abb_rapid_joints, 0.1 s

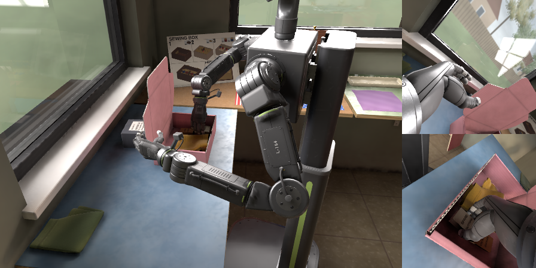R joints 69 44 -100 112 80 -55 -38, 374 -101 37, 6 -23 -97, -24 94 -24, 31, tips 13 16 105, 17 61 106, 3 60 105, -10 59 102, -23 56 92. L joints -41 32 26 130 115 -21 16, 389 280 223, 49 -87 -1, -87 -49 0, 42, tips 13 -12 104, 18 -67 106, 4 -67 105, -11 -67 102, -23 -69 92. Torso joints 727. Base. Camera -118 1001 753, 35 -78 -52, -91 -41 -1
T_ROB_R: MoveAbsJ [68.7,44.3,-99.9,112.3,80.2,-54.6,-38.2], vmax, fine, tool0;
T_ROB_R: g_MoveTo 31.2;
T_ROB_R: Set_thumb [12.8,16.4,104.6];
T_ROB_R: Set_index [17.2,60.5,105.5];
T_ROB_R: Set_middle [3.1,59.8,105.3];
T_ROB_R: Set_ring [-10.1,59.0,101.8];
T_ROB_R: Set_little [-22.8,55.7,91.8];
T_ROB_L: MoveAbsJ [-40.7,31.7,25.7,130.1,114.5,-21.0,16.4], vmax, fine, tool0;
T_ROB_L: g_MoveTo 42.5;
T_ROB_L: Set_thumb [12.8,-11.7,104.5];
T_ROB_L: Set_index [17.8,-66.9,105.6];
T_ROB_L: Set_middle [3.7,-66.5,105.1];
T_ROB_L: Set_ring [-10.6,-67.3,101.8];
T_ROB_L: Set_little [-23.4,-68.6,92.1];
Set_torso [726.9];
Set_base [0.0,0.0,0.0];

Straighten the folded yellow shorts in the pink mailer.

T_ROB_R: MoveAbsJ [68.2,44.4,-100.1,111.9,79.9,-54.2,-38.6], vmax, fine, tool0;
T_ROB_R: g_MoveTo 16.6;
T_ROB_R: Set_thumb [13.3,29.6,101.9];
T_ROB_R: Set_index [16.9,51.9,103.7];
T_ROB_R: Set_middle [3.2,56.0,104.5];
T_ROB_R: Set_ring [-9.9,57.6,101.4];
T_ROB_R: Set_little [-22.8,56.4,91.8];
T_ROB_L: g_MoveTo 42.9;
T_ROB_L: Set_thumb [12.9,-11.7,104.4];
T_ROB_L: Set_index [17.8,-66.7,105.6];
T_ROB_L: Set_middle [3.3,-66.5,105.4];
T_ROB_L: Set_ring [-10.6,-67.2,101.8];
T_ROB_L: Set_little [-23.5,-68.7,92.1];
Set_base [0.1,-0.1,0.0];
